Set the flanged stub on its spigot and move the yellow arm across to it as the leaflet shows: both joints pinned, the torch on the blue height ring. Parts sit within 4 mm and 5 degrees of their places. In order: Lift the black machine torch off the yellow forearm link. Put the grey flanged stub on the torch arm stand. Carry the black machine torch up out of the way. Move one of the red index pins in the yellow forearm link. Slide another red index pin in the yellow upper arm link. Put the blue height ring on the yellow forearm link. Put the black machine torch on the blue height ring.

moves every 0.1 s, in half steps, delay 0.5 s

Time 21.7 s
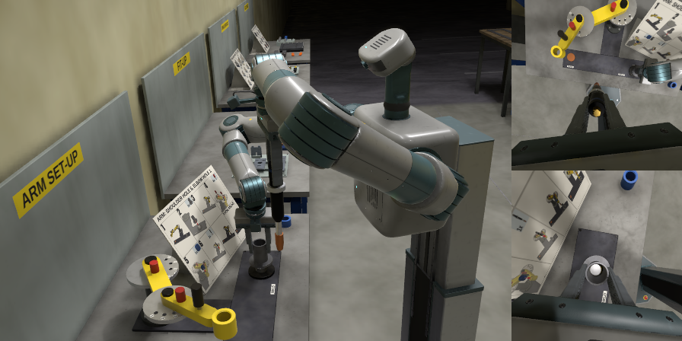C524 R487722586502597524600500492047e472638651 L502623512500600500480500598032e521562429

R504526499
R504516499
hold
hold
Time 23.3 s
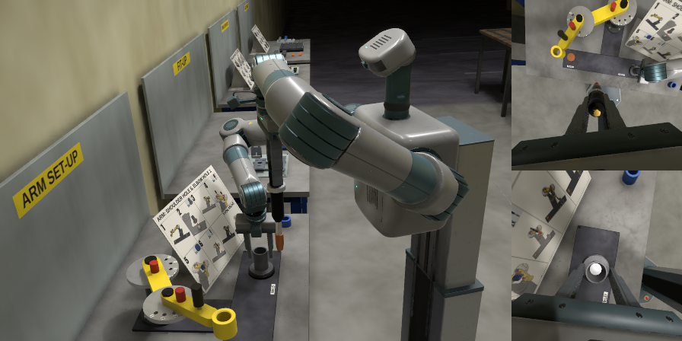C524 R487724585502597524600500492058e472640650 L502623512500600501480500598032e521562429

R450432390487500501500
R451436386485500500500
R450438382483500502500e475466423
R450440382483500502500
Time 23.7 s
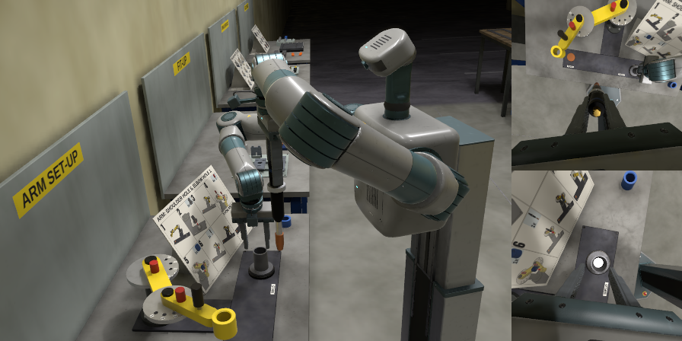C524 R483712578501598522600500492058e469632645 L502623512500600500480500598032e521562429

R449440381481500503500
R449442381481500503500
R450444382481500503500
R451446380481500503500
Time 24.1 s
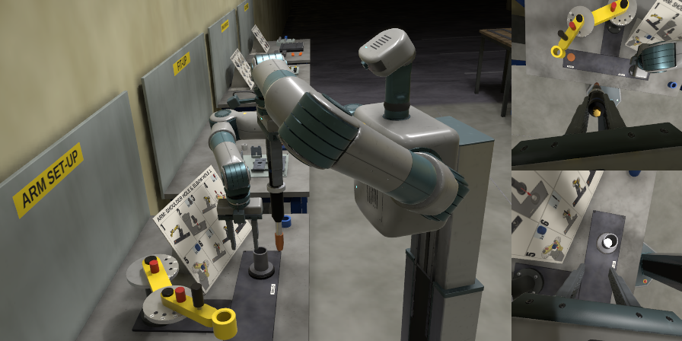C524 R474701559502599514600500492058e464627633 L502623512500600500480500598032e521562429

R450446377481500503500
R448446377481500503500
R448444377481500503500
R449446379481500503500
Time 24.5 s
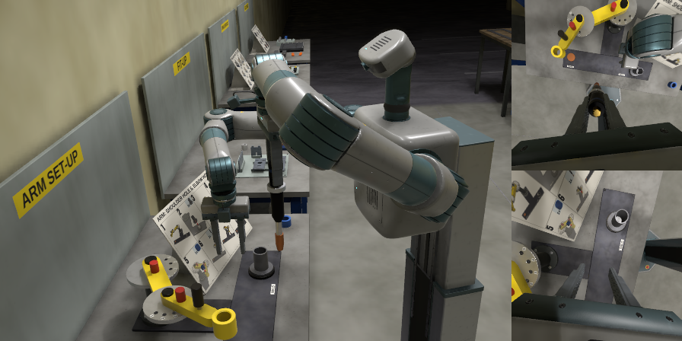C524 R465692539501600504600500492058e461622621 L502623512500600501480500598032e521563429

R449450379481500503500
R451454380483500502500
R453460380485500502500
R457468387489500503500
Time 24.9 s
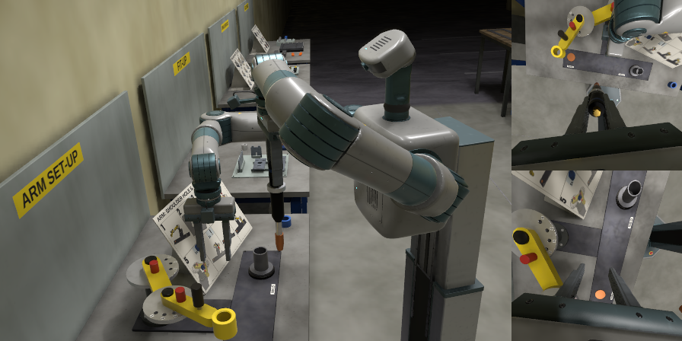C524 R457683518500600494600500492058e460619607 L502623512500600501480500598032e521563429

R462478401491500504500
R470492424
R480508449495500503500
R489526472
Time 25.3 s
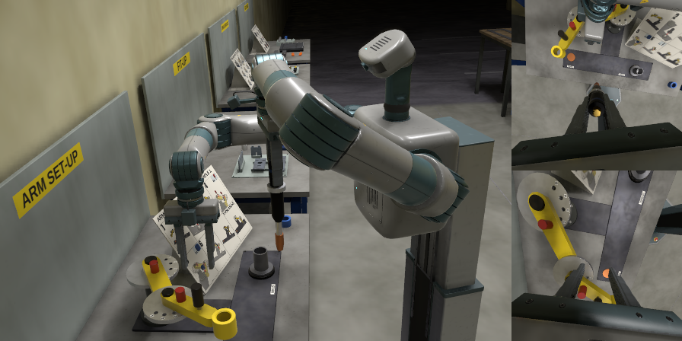C524 R448675498500599484600499492058e460617592 L502623512500600501480500598032e521562429

R494538490
R499540498498500501500
R500534500
R502522501
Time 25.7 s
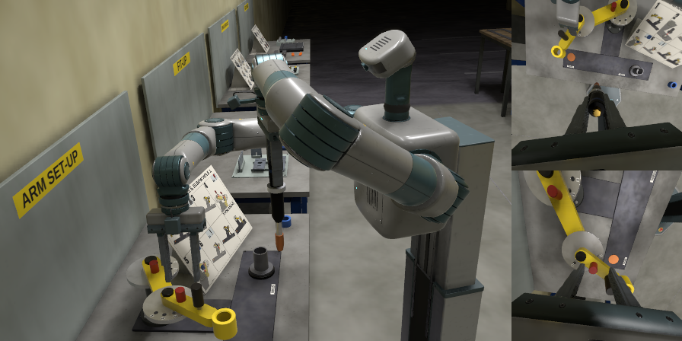C524 R443673484499598481600499492058e462616580 L502623512500600501480499598032e521562429

hold
hold
hold
hold
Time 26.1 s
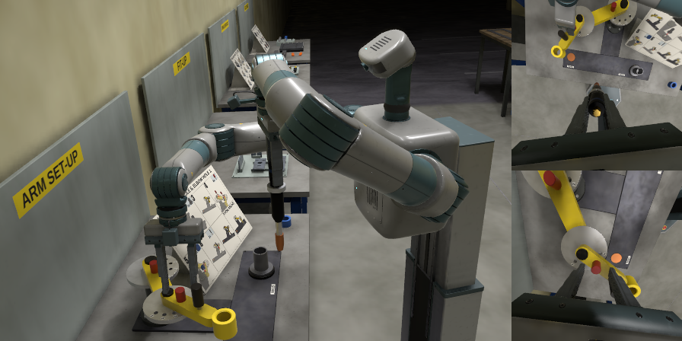C524 R441679481499598480600500493058e463620577 L502623512500600501480499598032e521562429

hold
hold
R503498505
hold
hold
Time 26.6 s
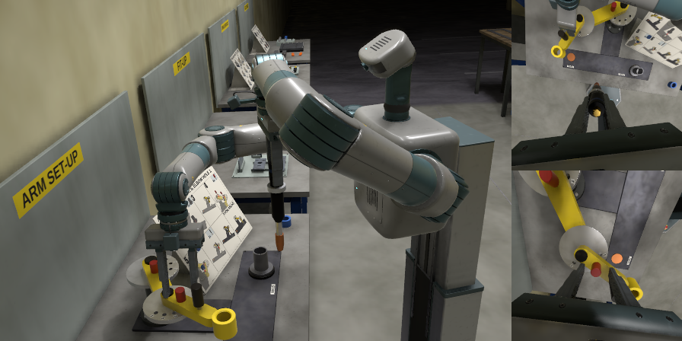C524 R441681481498598480600500493058e463621577 L502623512500600501480499598032e521562429

hold
R501498504500500500460
R499498504500500500460
R499498504500502500460
R501496502500502500482
R501492502
R501486502
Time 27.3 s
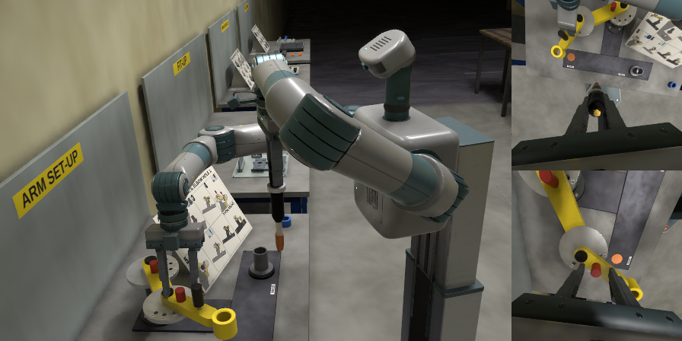C524 R441681481498598480600500492058e462621578 L502623512500600501480499598032e521562429

R502480501
R502478501
R499480498
R497486495
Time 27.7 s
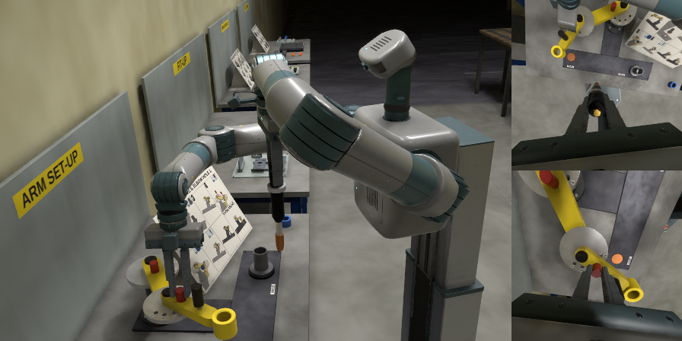C524 R441681482499598480600500492023e462621578 L502623512500600501480499598032e521563429

R492492492
R487494488
R481496485
R474494481
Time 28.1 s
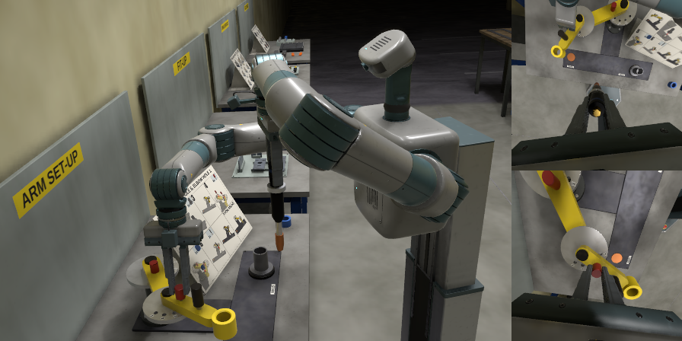C524 R441679481499598480600500492023e463620577 L502623512500600501480499598032e521563429

R468496479
R462496480
R458496487497500505500
R454496492
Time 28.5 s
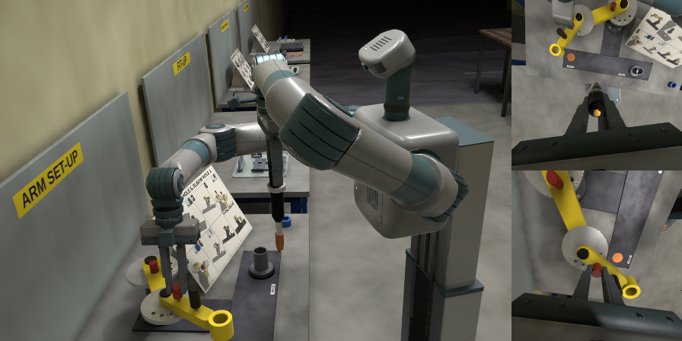C524 R439678480500598481600499492023e464619574 L502623512500600501481500598032e521563429

R454496500
R454498509
R457498516 L501496504
R460498520
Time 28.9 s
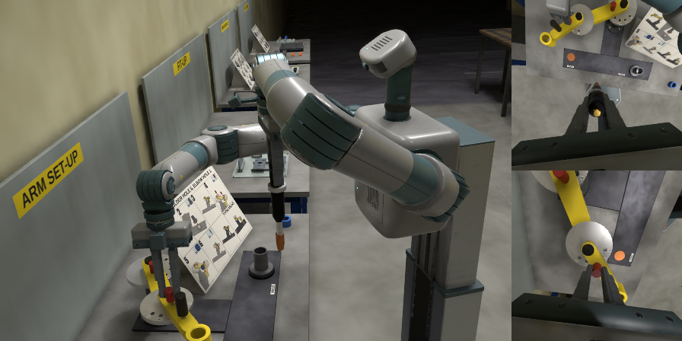C524 R435678477501598481600498492022e465619568 L503623512500600501480499598032e521563429

R465498522
R471498523
R477500523
R484500523
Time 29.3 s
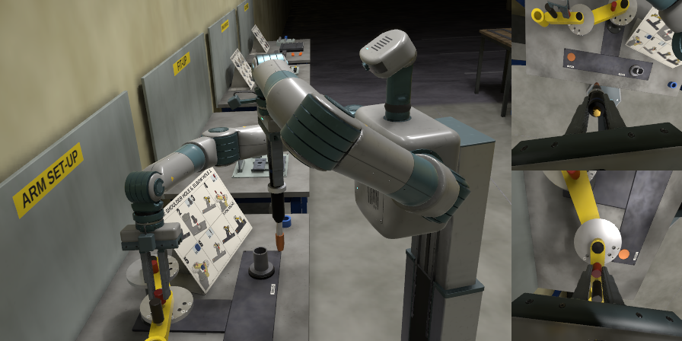C524 R429678476501598479600498493022e466619566 L502623512500600501480499598032e521563429

R489500520
R492500516
hold
hold
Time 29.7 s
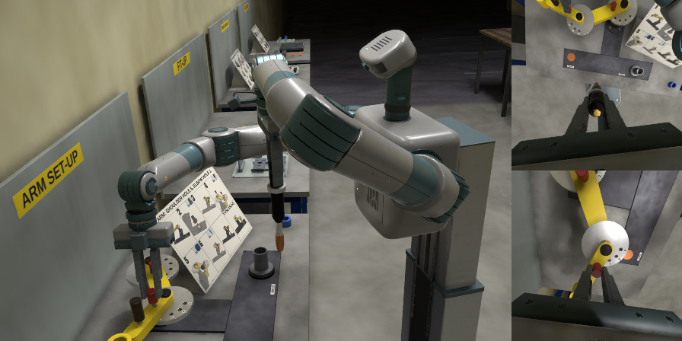C524 R425678477500598478600498493022e466619567 L502623512500600501480499598032e521563429

hold
hold
R500502508
R503504505
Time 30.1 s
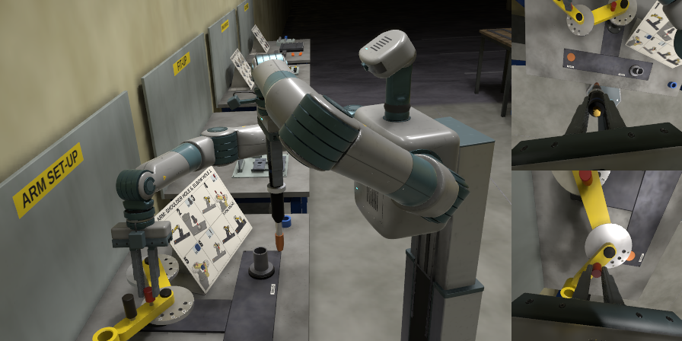C524 R423678479499598478600499492022e465619568 L502623512500600501480499598032e521562429

R505506503
R505508503
R506512502
R506514502
R506514502
R505516503
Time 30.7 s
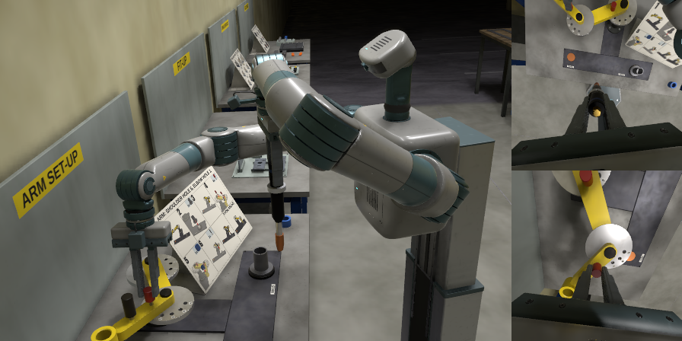C524 R423678479499598479600500492022e466619567 L502623512500600501480499598032e521562429

R503518503
hold
hold
hold
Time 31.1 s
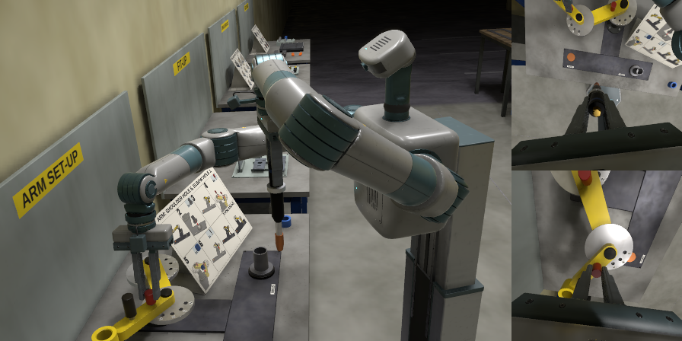C524 R424680479498598479600500492022e466620567 L502623512500600501481499598032e521562429

R503502503500500500515
R501498502
R501486502
R503470503
